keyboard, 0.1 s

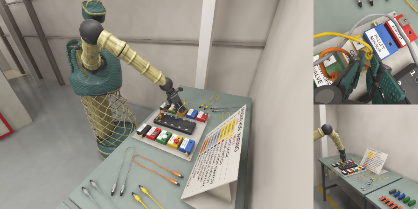R 144 578 869, 46 88 11, 25 -2 -97, 14. Base. Camera 1510, -3 52 85, 100 5 0

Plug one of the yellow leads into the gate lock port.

> d1 r7 s1 x14
